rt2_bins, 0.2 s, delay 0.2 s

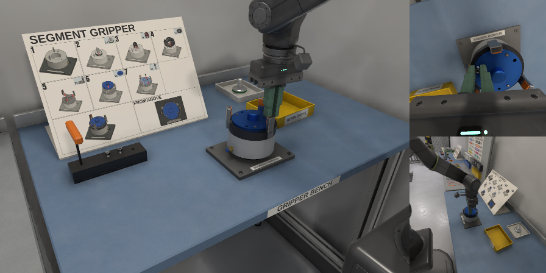R 452 72 120, 0 0 -100, 14 99 0, 9. Base. Camera -38 579 459, 72 -48 -51, -55 -84 1

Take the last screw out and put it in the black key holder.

0 128 127 137 128 128 128 255 128 128 128
